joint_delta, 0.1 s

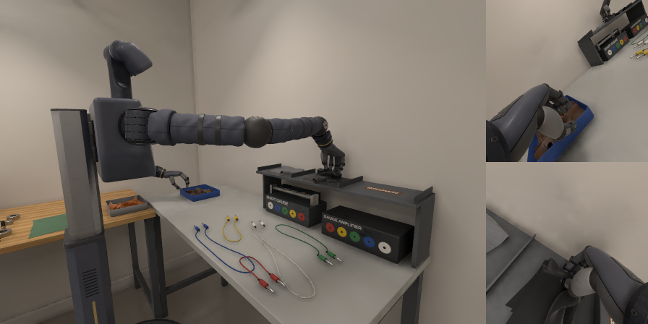R joints 83 41 -77 47 75 -58 9, 743 -406 232, -2 0 -100, 100 -4 -2, 0, tips 16 41 123, 22 56 126, 4 55 125, -12 50 122, -28 51 109. L joints -56 66 16 120 8 6 48, 386 329 87, 42 -28 -86, -79 36 -50, 25, tips 15 -27 124, 21 -67 125, 4 -67 126, -13 -67 121, -28 -70 109. Torso joints 782. Base. Camera -103 -955 432, 58 80 -15, 81 -59 -2

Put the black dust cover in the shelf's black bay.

R498491503484497514493500t502515494i498489496m501495498r500499499l500500500 L500500500500500500500501t500500501i500500500m500500500r500500500l500500500 B500500500
